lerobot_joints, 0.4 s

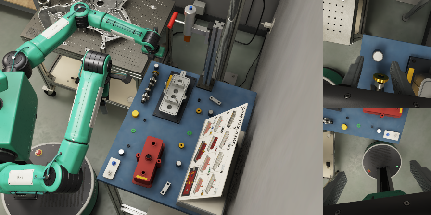R joints 126 15 -78 77 -58 115 -106, 501 -18 524, 0 0 -100, 0 -100 0, 110. L joints 85 55 -88 81 75 -89 96, 681 464 95, 8 20 -98, 94 -35 1, 46. Torso joints 625. Base. Camera 684 -689 1672, 1 48 -88, 100 -2 1
{"right_j1.pos": 125.7, "right_j2.pos": 14.6, "right_j3.pos": -78.2, "right_j4.pos": 77.2, "right_j5.pos": -58.0, "right_j6.pos": 115.3, "right_j7.pos": -106.3, "right_grip.pos": 100, "left_j1.pos": 85.4, "left_j2.pos": 54.6, "left_j3.pos": -87.8, "left_j4.pos": 80.6, "left_j5.pos": 74.9, "left_j6.pos": -88.6, "left_j7.pos": 96.0, "left_grip.pos": 42, "t1.pos": 624.5, "forward.pos": 0.0, "left.pos": 0.0, "turn_left.pos": 0.0}

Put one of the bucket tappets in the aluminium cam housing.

{"right_j1.pos": 125.7, "right_j2.pos": 14.6, "right_j3.pos": -78.2, "right_j4.pos": 77.3, "right_j5.pos": -57.9, "right_j6.pos": 115.3, "right_j7.pos": -106.3, "right_grip.pos": 100, "left_j1.pos": 81.4, "left_j2.pos": 53.1, "left_j3.pos": -87.9, "left_j4.pos": 77.6, "left_j5.pos": 73.7, "left_j6.pos": -84.7, "left_j7.pos": 95.0, "left_grip.pos": 42, "t1.pos": 624.5, "forward.pos": 0.0, "left.pos": 0.0, "turn_left.pos": 0.0}
